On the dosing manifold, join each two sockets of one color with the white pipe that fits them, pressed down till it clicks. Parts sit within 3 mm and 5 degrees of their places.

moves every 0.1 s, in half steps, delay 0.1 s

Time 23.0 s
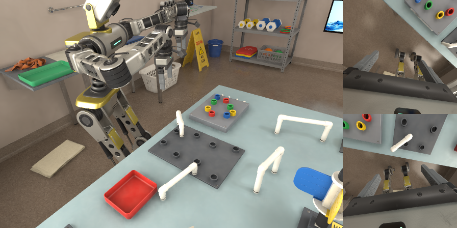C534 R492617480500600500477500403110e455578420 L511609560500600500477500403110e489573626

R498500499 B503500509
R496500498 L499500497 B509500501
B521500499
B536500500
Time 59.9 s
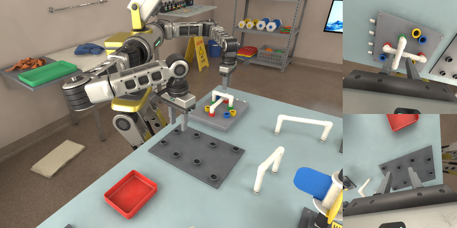C534 R500623403499600499432500573044e431581393 L568640507499600500445500417034e552584576

L557488451501490498500e502490433
L552492457501492498500e496488435
L540494467501494498500
L528496476
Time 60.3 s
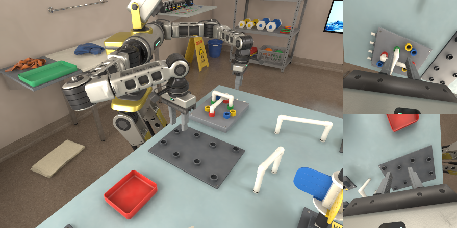C534 R500623403499600499432500573044e431581393 L580637497499600501450500413034e552582562

L515498488498498499500
hold
hold
hold
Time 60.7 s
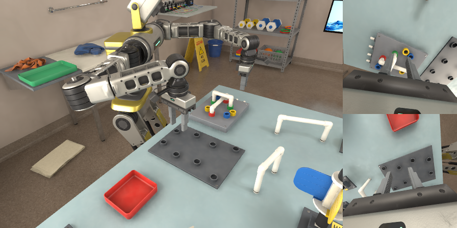C534 R500623403499600499432500573044e431581393 L583637495499600500452500412034e552582560

hold
hold
L501500503
R498500499 B499500498
hold
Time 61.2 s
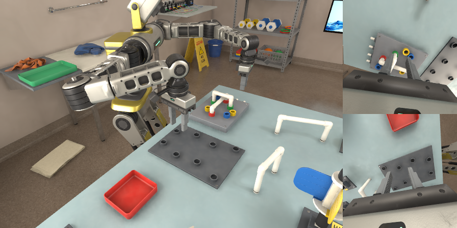C534 R500623403499600500432500573044e430581393 L583637495500600500452500413034e552582560

R496500498 B500500497
R496500498 L501500503500498500500 B501500496
R498500499500502500500 L502500505 B500500495
R497500501 L501500507 B500500495
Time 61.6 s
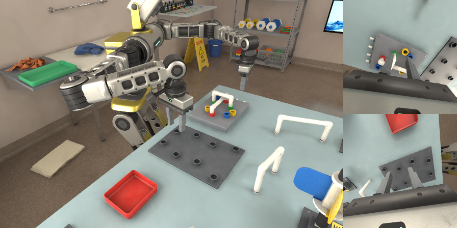C534 R498623402499600500433500574044e428581393 L583637494500600500451500413034e552582559

R496500500 L500500509500498500500 B500500494
L502500510 B500500493
R498500499 L503500511500498500500 B500500493
R496500498 L502500513500496500500 B500500492
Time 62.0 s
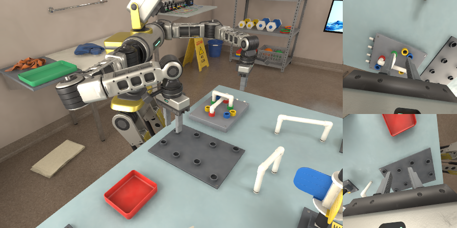C534 R495623401499600500435500576044e425581394 L582637493500600500451500413034e553582559

R496500498500502500500 L502500513 B500500491
L502500513500498500500 B500500490
R497500501 L503500515500496500500 B500500490
R497500501 L504500518500496500500 B500500489
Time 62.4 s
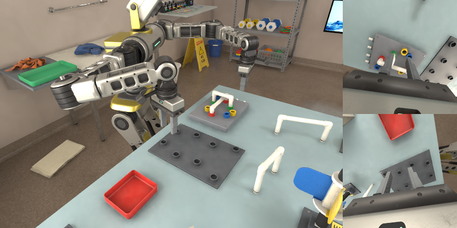C534 R491623400499600500438500578044e420581395 L582637493500600500451500413034e555582559

R498500499 L504500518502496501500 B500500488
R496500498 L504500518502496501500 B500500488
L505500521500496500500 B500500487
R498500499 L506500523500494500500 B500500486
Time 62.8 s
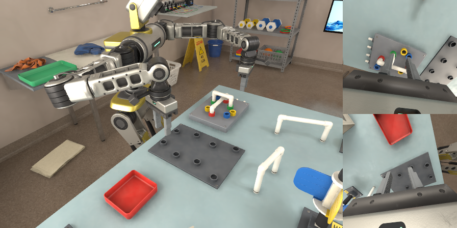C534 R486623398499600500441500581044e415581397 L582637492500600501450500413034e557582559

R498500499500502500500 L504500522500494500500 B500500486
R498500499 L505500525500494500500 B500500485
R497500501 L505500525500494500500 B500500484
R496500500 L507500526500494500500 B500500484
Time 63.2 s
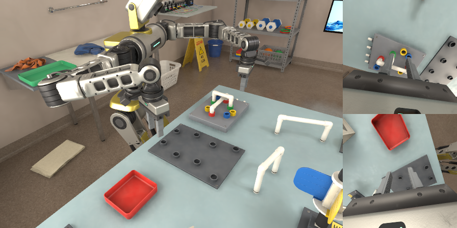C534 R479623397499600500445500584044e408581399 L582637492500600501450500413034e559583560

L506500528500494500500e502496526 B500500484
L506500531500494500500e502494530 B500500483
R498500499 L507500529500494500500e502496526 B500500482
L506500528500494500500 B500500482
